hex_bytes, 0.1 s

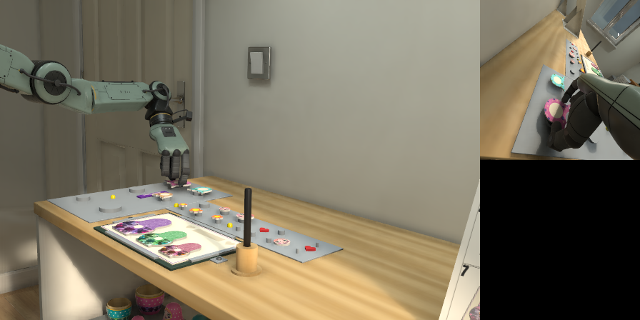R -166 326 1409, 0 100 0, 43 0 -90, 30, tips 21 22 131, 22 90 132, 8 52 78, -14 50 70. Camera 1140, 0 18 98, 100 -3 0

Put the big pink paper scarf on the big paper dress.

8018067DC800800800DE7800800800800800800800800800800800800
